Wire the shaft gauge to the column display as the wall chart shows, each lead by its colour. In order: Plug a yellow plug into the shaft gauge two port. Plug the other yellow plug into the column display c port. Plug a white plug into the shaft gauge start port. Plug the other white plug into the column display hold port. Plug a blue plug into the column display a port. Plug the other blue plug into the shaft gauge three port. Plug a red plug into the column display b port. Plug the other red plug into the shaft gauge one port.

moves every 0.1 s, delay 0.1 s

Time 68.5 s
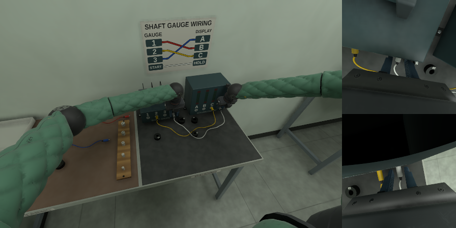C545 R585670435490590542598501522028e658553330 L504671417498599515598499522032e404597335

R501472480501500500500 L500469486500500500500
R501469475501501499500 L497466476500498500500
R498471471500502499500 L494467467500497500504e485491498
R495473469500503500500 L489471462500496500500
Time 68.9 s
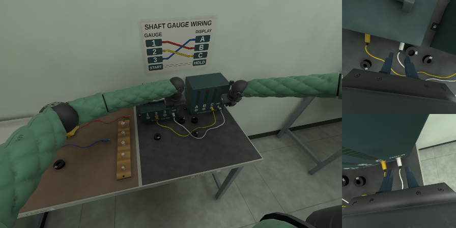C545 R585660428490590543598500521033e665551322 L504660412497599515598499522031e399593335

R493477469500504500505 L485476460500496500505
R490481471499505500500 L481481460499495500500
R486485473499505500500 L476484462499494500500e473498489
R481489475500506500497 L470489465499494500500
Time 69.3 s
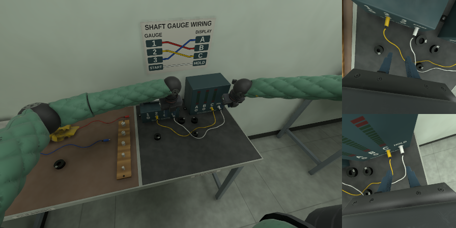C545 R582649414493590543599500514038e671549315 L497649394496599515596499529036e387591332

R476492478500507500500e490497514 L464492468499494500500
R471494481500507500500 L460494471499493500500
R469495483500508500500 L457495474500492500500e466500479
R468497484500508500500 L457496476500492500500
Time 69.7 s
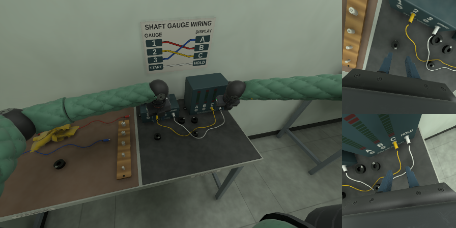C545 R571646405498590544600500504035e669548317 L481645380495599515592499539036e371590323

R467497485500509500500 L458496476499492500500
R464498484500509500500 L458496475499491500500e468499475
R463499484500509500500e470498535 L457495475500491500500
R463498485500509500500 L457497476500492500500
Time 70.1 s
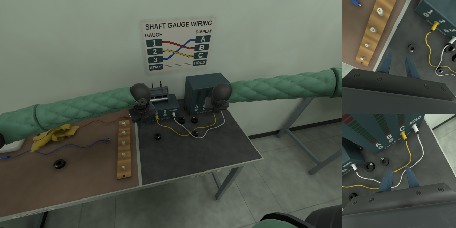C545 R557646398504590544600501490035e662549327 L463644370494599514586499550036e355589312

R462497486500510500500 L455498475500491500500
R463498485499510500500 L455498476499491500500
R462497486500510500500 L455496479499491501500
R462498486500510500500e460502533 L456496480500491501500e472493468
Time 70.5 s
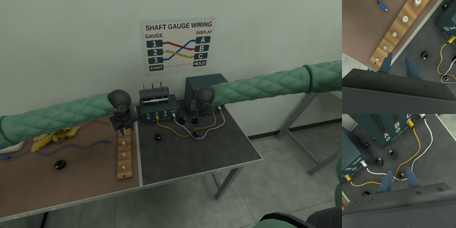C545 R541646393510590542597501475035e650550341 L444644360492599513579499561036e340588296

R462498487500510500500 L457496480500491500500
R461497487500510500500 L456496479500491500500
R460498487500510500500 L455496479500491500500
R458498487500510500500 L454497478500491500500e476489460
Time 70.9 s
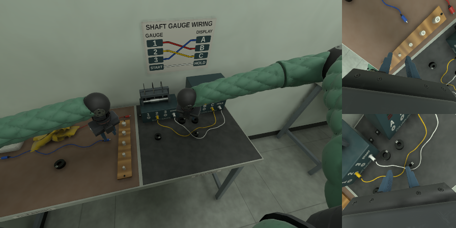C545 R524646387517590540592501461035e634550353 L426642352490599512570499571036e327584280

R458498487500510500500 L454497480500491500500
R460497486500510500500e451505524 L455497481500490500500
R461497487500510500500 L457497481499490500500e483489462
R461497489500510500500 L457496480499491500500
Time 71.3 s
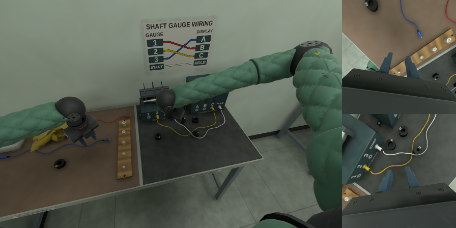C545 R506644382523590537585501447035e615552364 L406641344489599510559498581036e317578261

R463498491500510500500 L458496480500491501500
R463501490500510500500 L457499478500490501500
R463501490500510500500 L457499478500490500500
R465499491500510500500 L457499480500491500500
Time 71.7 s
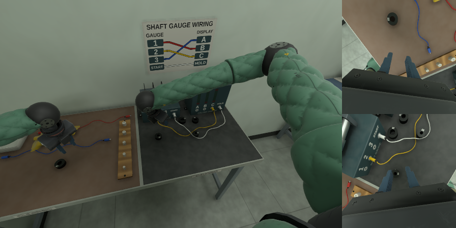C545 R489645378529590533575500434035e595555371 L387641335487599508547499589036e311573241

R465499491500509500500 L457497482500491500500
R465498492500509501500 L456498482500490501500e495484467
R465498493500509501500 L455499483500490501500
R466499493500508500500 L454499485500491500500
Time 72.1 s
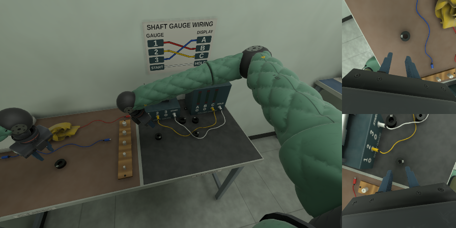C545 R473645375533590528565500424035e578560375 L367641327486599506533499594036e308566222

R465501492500508500500 L453499486500491500500
R466502491500508500500 L453500488500491500500
R466503492501507501500 L454502491500492500500
R466502493501507501500 L454503493500492501500
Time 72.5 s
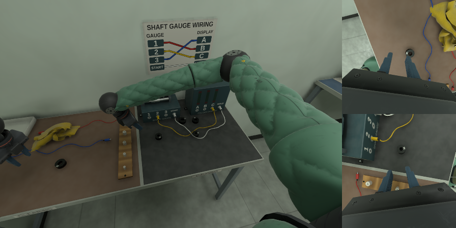C545 R457646372537590524555500417035e562564376 L347642322486599504520499598036e307560207

R467501493500507500500e458499498 L454503494500492501500
R469502495500507500500e456489497 L454504496500492500500
R470503497500507500500 L452504497500491500500
R470505497500507501500 L453504499500491501500
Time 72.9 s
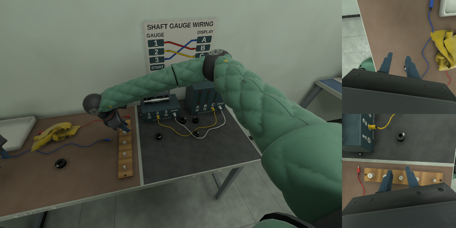C545 R442648370539590520546500411035e546563375 L326645320486599502508499600036e308558200

R471508496500506501500 L454505501500492501500
R471507498501506501500 L454505505501492501500
R471508498501507500500 L455507508501492501500
R469510499500507500500 L457510512500492500500
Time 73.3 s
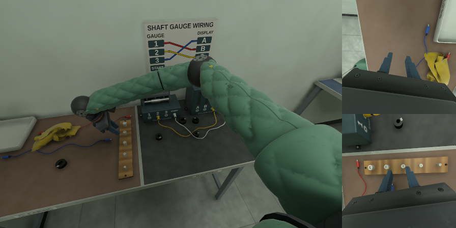C545 R429652369541590516537500407035e532567373 L305648322485599500495499600036e308557200

R468511501500506501500 L460512517500492500500
R470515505500506501500 L467516524500493501500
R473519507501505500500 L474520530500494501500e500521545
R479522508501504500500 L481526531500496501500
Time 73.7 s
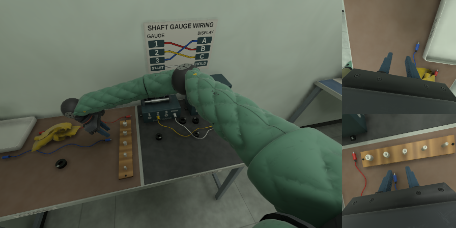C545 R417657370542590512528500404035e518573368 L290654329486599498485499599036e308562209

R483524507500503501500 L484530531501497501500
R489521506500502501500 L490531525501498501500
R493520504 L494529520
R496516503501501501500 L498521515500499501500
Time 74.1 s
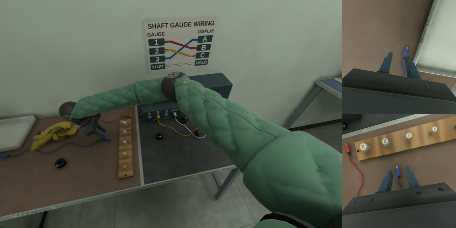C545 R408667373543590510523499403035e509578362 L282668343486599498479499598036e310568223

R498511503 L500512511
R500504501 L501504506
hold
hold
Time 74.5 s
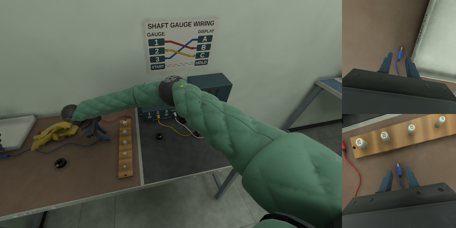C545 R407672375542590510522500402035e507581361 L281673347485599497479500598036e311573231

hold
L501498499
hold
L502498500
R503499500 L503497500
hold
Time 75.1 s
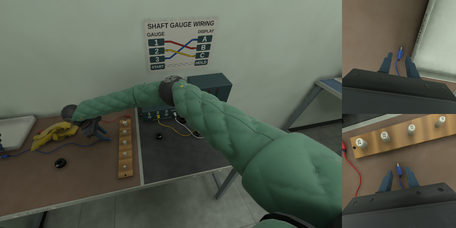C545 R407672375542590510522500402035e507581361 L281673347485599497479499598036e311573231

R502498499
hold
hold
hold
hold
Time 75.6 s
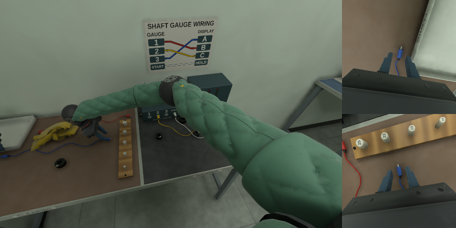C545 R407672375542590510522500402035e507581361 L282673347485599497479499598036e311573231

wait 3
R501500499 L502500499
R501503500500500500497 L502502499501500500497
R500506500500500500507 L501504500501500500507
R500507499500500500504 L501506500500500500490
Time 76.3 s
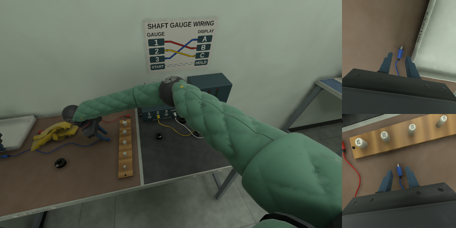C545 R407673375542590510522500402035e507582361 L282674347485599498479499598036e311573231

R501510499 L502509501500500500494
R502511501500500500507 L502510501500500500494
R502510500 L502509500
R502508499 L502507500501500500500
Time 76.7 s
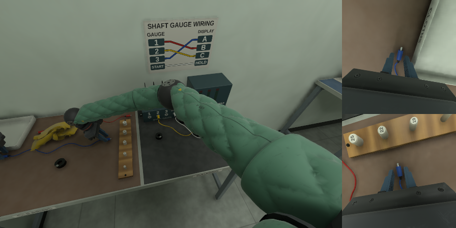C545 R407678376543590510522500402027e505584359 L282679348486599498479499598027e311575232

R502506499501501500500 L502504500
R502504499 L501502499
R502501499500500500500 L501500499
R502501499500500500503 L501499500500500500503
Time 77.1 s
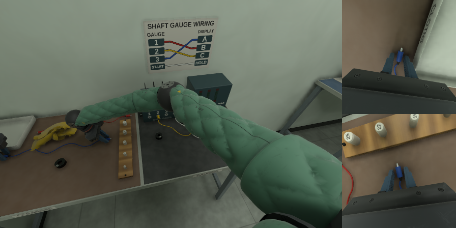C545 R407681376543590510521501402027e505586359 L282682348486599499479498598027e312576233

R502501499500500500503
hold
R502501498500500500496 L501498499500500500495
hold
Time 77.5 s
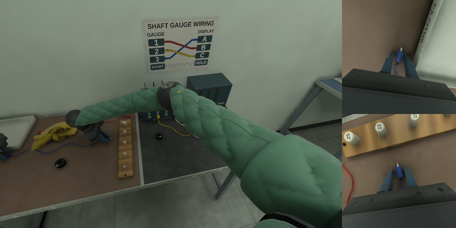C545 R407680376543590510521501402030e505586359 L282682348486599499479498598030e312576234

hold
hold
hold
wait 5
R502501499500500501474 L501498499500500500495
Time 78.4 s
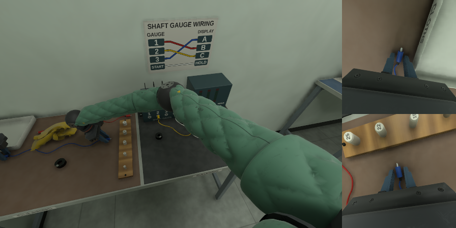C545 R407680376543590510521501402026e504586359 L282682348486599499479498598025e312577234

L501498499500500500475
R502501499500500500500
hold
hold
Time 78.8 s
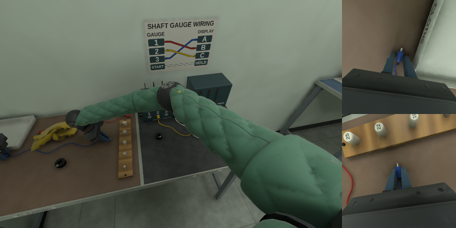C545 R407680376543590510521501402013e505586359 L282682348486599499479498598025e312577234

hold
hold
hold
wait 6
R502494499 L501491499
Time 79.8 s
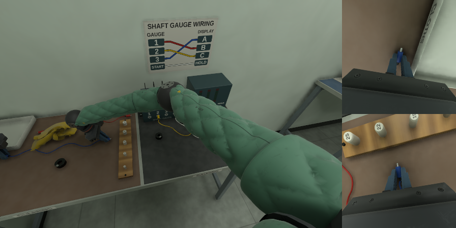C545 R407680376543590510521501402013e505586359 L282682348486599499479498598012e312577234

R503485498 L501483498500500501500
R504473496500499500500 L503474495
R505464493500498500500 L508466493
R507458489500498501500 L511459490499501500500e498487495
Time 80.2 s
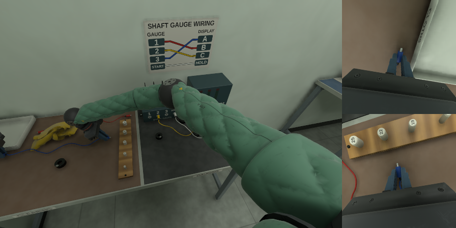C545 R408675375543590510522501402012e507583360 L283676347485599499479498598012e311574231

R510456485500497500500 L514457488499503500500
R514460483500497500500 L517460486500503500500
R517465480499496500500 L522464483500504500500
R522468479499495499500 L527468480500505500500
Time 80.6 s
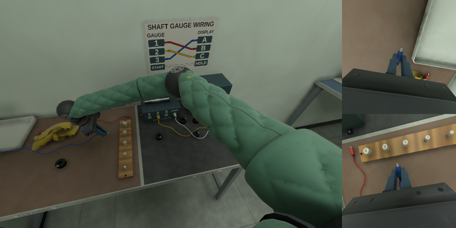C545 R411658369541590513526502404012e513573366 L288660343485599499482498598012e309567222

R525470477500495499500e512469508 L531471477499505500500
R528474476500495500500e511466507 L534473475499506499500e499490482
R528476477499494500500 L536475476500507499500
R529478478499493500500 L538477479500507500500
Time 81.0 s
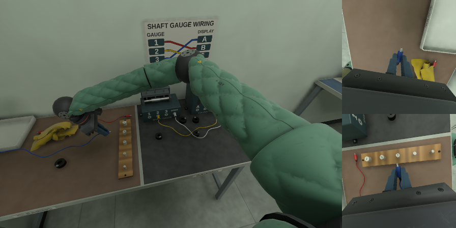C545 R421646360540590516534502406012e522560370 L300647334484599500490499599012e308561210

R530480480500493499500 L540480482499507500500
R532481484500493499500 L541480486499508499500
R534483488499492500500 L543483489500509499500
R537486491499491500500 L545486493500509500500
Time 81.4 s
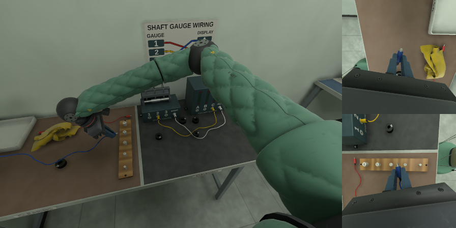C545 R434638352539590520544501410012e533553374 L317639326485599501501499600012e308557203

R540488494500491499500 L546488496500509500500
R540489497500492499500 L547489498500508499500
R540490498500492500500 L548490499500508499500
R543489500500491500500 L549490500499509500500
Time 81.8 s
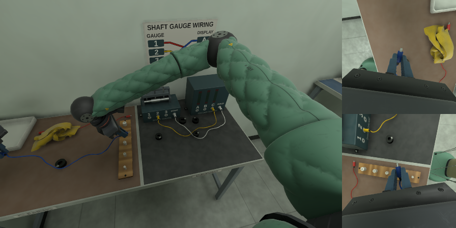C545 R451633349536590525556501417012e548548376 L336634324485599504515498599012e308557203

R543489503500492499500 L547491502499508500500
R543491505500492499500 L546492505500508500500e500508529
R544493506499492500500 L547493508500509500500
R542493507500492500500 L546492507500508500500
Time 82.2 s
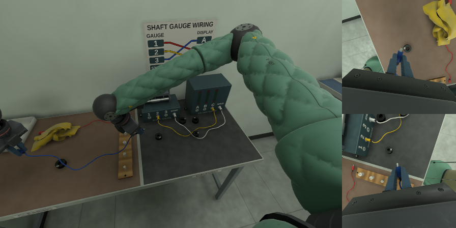C545 R469629350532590530566501425012e566542376 L356631325486599505527499596012e307560211

R542493507500492500500 L546492506500508499500
R542492507500492500500 L547492507500508499500e503510538
R543493507500492500500e547491489 L549492509500508500500
R543494508500492500500 L548492511500508500500
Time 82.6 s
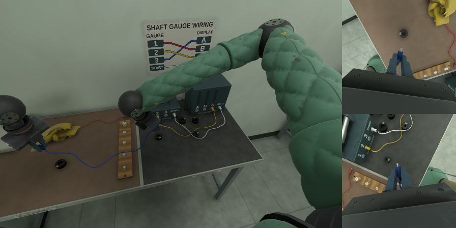C545 R487626353528590533575501434013e587538373 L376628329487599507539499592012e308564225

R543493510500492499500 L548493512500509500500
R541494510500492499500 L547493512500509500500
R540494510500492500500 L546494512500508500500e513510549
R538495510500492500500e548507479 L544495512500508500500
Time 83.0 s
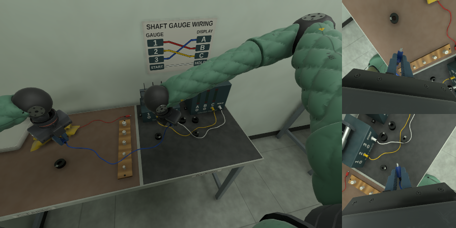C545 R503623357525590536582501442013e609534366 L393625333487599509549499587012e311569244

R536497510500492500500 L544495513500509500500
R533498511500491500500 L544497513500509500500
R531496513501491500500 L544497512500509500500
R530497512500491500500 L545497513500509499500e524508547
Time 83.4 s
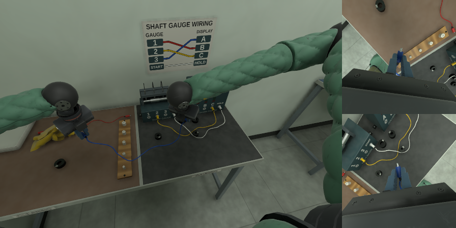C545 R518622362520590538588501453013e629535356 L412623339488599510560499580012e317572264

R528498512500491500500 L545498514501509499500
R526497513501491500500 L545498514501510500500
R525496512500490500500e528500476 L545499515500510500500
R523496512500490500500 L545498517500510500500
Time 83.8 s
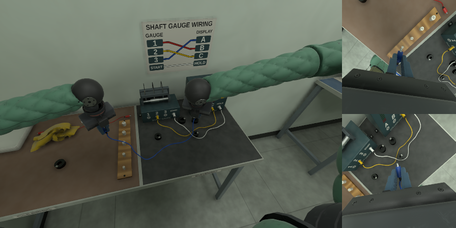C545 R531622368514590541594501466013e645537344 L431623345490599512571498571012e327577283

R521497512500490500500 L544499517500510500500e533504542
R520499511500490500500 L542501517500510500500
R519499511501490500500 L542502516501510499500
R517499511501490500500 L541500515501510499500
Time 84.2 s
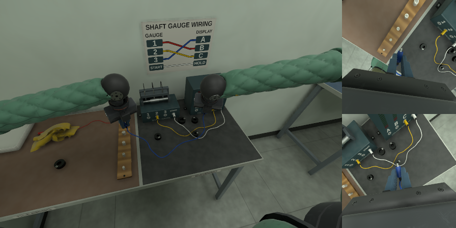C545 R542621375507590542599501483013e657537332 L453623354492599512582500558012e341578302

R516499511500489500500 L540497516501511500500e534500533
R516499510500489500500 L540497516500511500500
R516498510500489500500 L543498517500511499500
R515497511500490500500e511501486 L544499518501511499500
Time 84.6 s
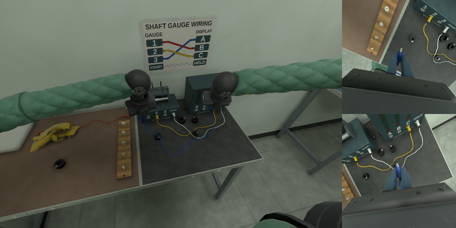C545 R549621379501590543600501497013e666540322 L468623361494599514589499545012e356579316

R514498511501490500500 L544498518501511500500
R512499509501490500500 L539498516500509500500
R509500508500491500500 L533498513500508500500
R505498506500494500500 L523497510501506499500
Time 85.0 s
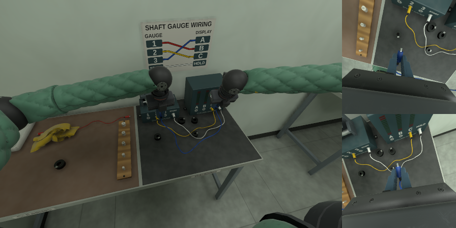C545 R556622385493590543599501515013e671542314 L489624370496599514596499529012e372580327

R503497504500496500500 L515498507501505499500e517498510
L507499503
R499498499
R499498499
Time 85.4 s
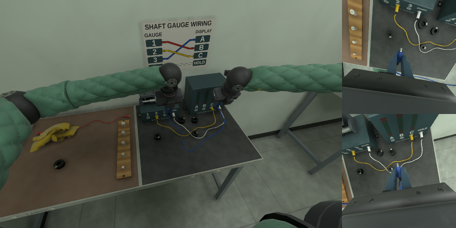C545 R558621388490590542598501522013e672542312 L497623374498599515598499522012e378578331

hold
hold
hold
R499498498
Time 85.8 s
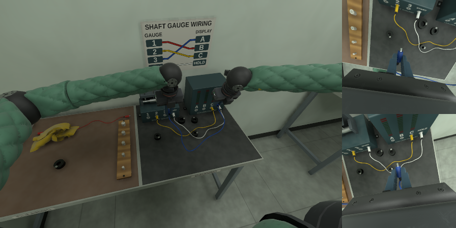C545 R558622388490590542598501522013e672542312 L497623374498599515598499522012e378578331

R498498498 L498499498
hold
hold
hold
hold
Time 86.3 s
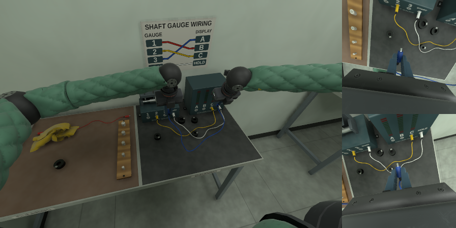C545 R558621388490590542598501521012e672542312 L497623373498599515598498522012e378578331

R498503501500499500500 L500503501
R497509504e492497512 L500508504
R496515507 L499514508
R494519510 L498519512
